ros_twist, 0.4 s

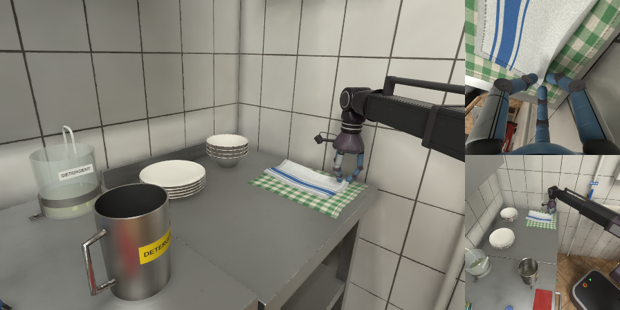R 862 69 884, 0 0 -100, 62 -78 0, 18, tips 0 -17 147, 14 8 149, -15 9 149. Camera 60 466 1254, 94 -5 -35, -4 -100 2

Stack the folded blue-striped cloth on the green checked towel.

twist: {linear: {x: 0.000, y: 0.000, z: 0.040}, angular: {x: 0.00, y: 0.00, z: 0.00}}
gripper: {position: 0.024}
thumb: {thumb_x: 0.000, thumb_y: 0.000, thumb_z: 0.000}
index: {index_x: 0.008, index_y: 0.006, index_z: 0.000}
middle: {middle_x: -0.003, middle_y: 0.005, middle_z: 0.000}
